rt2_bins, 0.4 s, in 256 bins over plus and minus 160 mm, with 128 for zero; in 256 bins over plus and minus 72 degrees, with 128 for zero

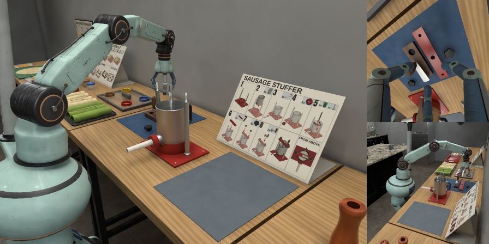R 584 234 145, -7 0 -100, 49 -87 -4, 64, tips 0 -40 146, 35 20 146, -35 20 146. Base. Camera -196 -913 566, 57 72 -40, 78 -62 -3

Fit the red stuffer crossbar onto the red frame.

0 128 129 67 128 128 128 141 128 128 128 128 128 128 128 128 128 128 128 128
